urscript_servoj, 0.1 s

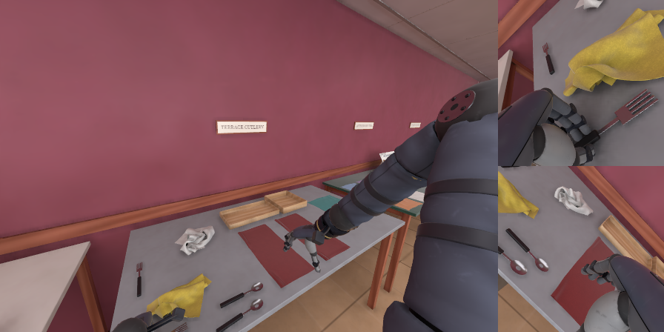R joints 0 147 -52 123 50 15 73, 354 -497 212, 0 0 -100, 100 0 0, 96, tips 15 -12 123, 21 106 124, 4 106 125, -13 107 122, -28 104 102. L joints 54 8 -73 83 21 -75 60, 570 -65 15, 0 0 -100, -98 18 0, 12, tips 15 -31 125, 21 -58 126, 4 -57 126, -12 -55 122, -28 -56 109. Torso joints 684. Base. Head -41 14. Camera 120 -62 646, 73 -64 -25, -66 -75 0
servoj([0.0039, 2.5581, -0.9013, 2.1505, 0.8641, 0.2601, 1.2799]) # right
rq_move(0) # right
set_thumb([0.015, -0.012, 0.123]) # right
set_index([0.021, 0.106, 0.124]) # right
set_middle([0.004, 0.106, 0.125]) # right
set_ring([-0.013, 0.107, 0.122]) # right
set_little([-0.028, 0.104, 0.102]) # right
servoj([0.9372, 0.1334, -1.2694, 1.4467, 0.3694, -1.3171, 1.0473]) # left
rq_move(224) # left
set_thumb([0.015, -0.031, 0.125]) # left
set_index([0.021, -0.058, 0.126]) # left
set_middle([0.004, -0.057, 0.126]) # left
set_ring([-0.012, -0.055, 0.122]) # left
set_little([-0.028, -0.056, 0.109]) # left
set_torso([0.684])
set_base([0.000, 0.000, 0.0000])
set_head([-0.7197, 0.2496])

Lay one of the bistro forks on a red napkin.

servoj([0.9366, 0.1331, -1.2700, 1.4453, 0.3692, -1.3162, 1.0473]) # left
rq_move(232) # left
set_thumb([0.015, -0.034, 0.124]) # left
set_index([0.021, -0.054, 0.125]) # left
set_middle([0.004, -0.056, 0.125]) # left
set_ring([-0.012, -0.052, 0.122]) # left
set_little([-0.027, -0.053, 0.109]) # left
set_head([-0.7195, 0.2522])
